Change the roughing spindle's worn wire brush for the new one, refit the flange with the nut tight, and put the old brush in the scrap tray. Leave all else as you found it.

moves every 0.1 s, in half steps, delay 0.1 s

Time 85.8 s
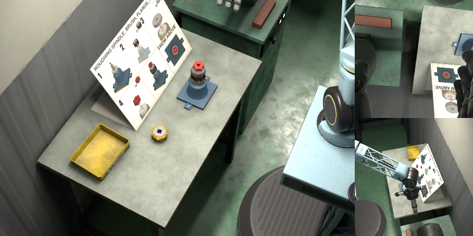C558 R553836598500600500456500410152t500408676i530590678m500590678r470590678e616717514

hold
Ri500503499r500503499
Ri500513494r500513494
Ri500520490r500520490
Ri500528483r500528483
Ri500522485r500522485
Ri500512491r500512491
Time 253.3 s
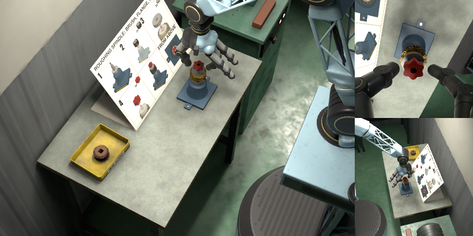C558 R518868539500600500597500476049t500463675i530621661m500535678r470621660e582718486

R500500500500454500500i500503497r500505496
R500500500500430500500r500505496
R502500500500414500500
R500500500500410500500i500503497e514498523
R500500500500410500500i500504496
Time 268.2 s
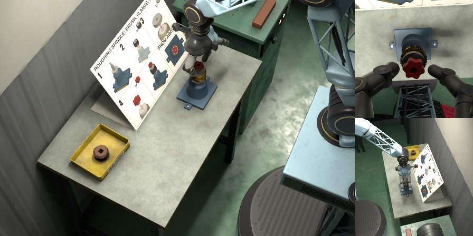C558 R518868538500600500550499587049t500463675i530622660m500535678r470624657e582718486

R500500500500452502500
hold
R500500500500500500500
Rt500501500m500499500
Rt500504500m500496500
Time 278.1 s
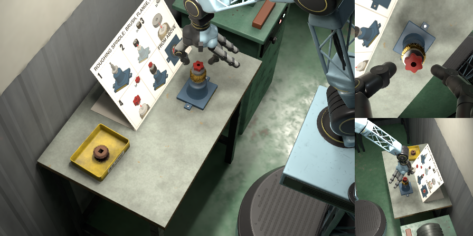C558 R518861539500600500600500501061t500457675i530624658m500541678r470623658e581718479

R502460500500488500500t500498500i500502498m500502500r500503497
R506460501500484500500t500495500m500505500
R512462502500480498500t500498500m500502500r500505496
R512462502500478500500t500495500i500503497m500505500r500505496
R512462502498478500500t500498500m500501500r500503497
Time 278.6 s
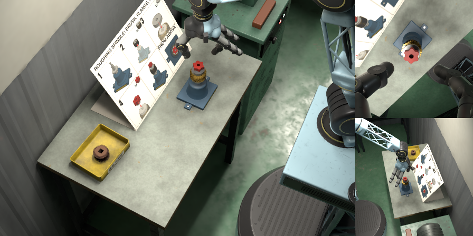C558 R519851539500600500599500516069t500453675i530623659m500545678r470623658e590714478

R512462502498478500500t500495500m500504500r500500499
R512462502500478498500t500498500m500501500r500501499
R510462500500476500500t500495500m500505500r500503497
R510462500500476500500t500499500m500501500r500503497
R512462502500478500500t500496500m500504500r500504496
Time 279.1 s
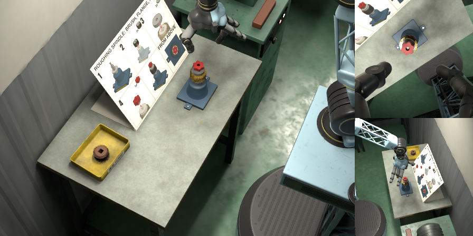C558 R522841539500600500593500538078t500448675i530622659m500550678r470622659e600712478

R512464502500478500500t500499500m500501500
R512462502500478500500t500495500m500505500
R512464502500480498500t500493500m500507500
R508476501500486498500t500491500m500509500
hold
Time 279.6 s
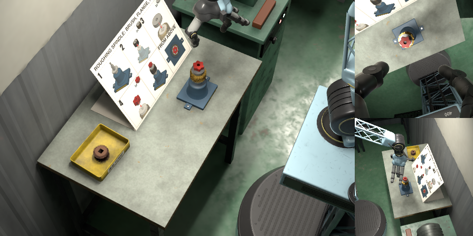C558 R526831540500600500583500555090t500443675i530622659m500556678r470622659e609710478

R498500502498500500500
hold
hold
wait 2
R500502500
hold
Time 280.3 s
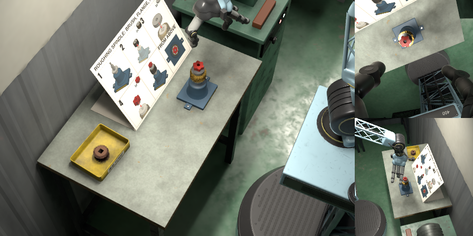C558 R526830540500600500583500556099t500438675i530622659m500560678r470622659e609710478

hold
hold
hold
hold
hold
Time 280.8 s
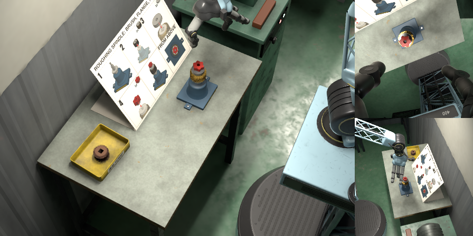C558 R525831540500600500583500556099t500438675i530622659m500560678r470622659e609710478

hold
hold
hold
hold
hold
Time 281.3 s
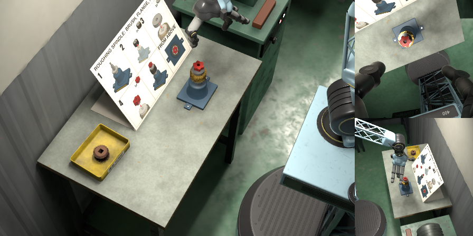C558 R525831540500600500583500556099t500438675i530622659m500560678r470622659e609710478

done
